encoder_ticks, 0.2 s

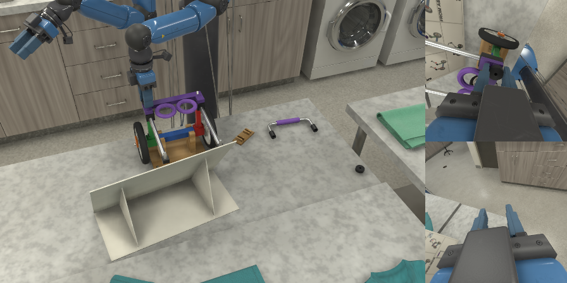R joints 48 -4 129 0 -60 0, 411 -580 415, 61 -67 -42, -74 -67 0, 40. L joints -47 42 55 0 -97 -22, 484 -216 260, 0 0 -100, -93 -36 0, 29. Torso joints 838. Base. Camera 1556 -111 1062, -73 7 -68, 10 100 0
2589,2000,3520,2043,1363,2053,40,1516,2531,2671,2050,942,1797,29,838,0,0,2048

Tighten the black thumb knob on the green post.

2589,2001,3519,2042,1362,2053,40,1516,2530,2671,2050,943,1794,19,838,0,0,2048
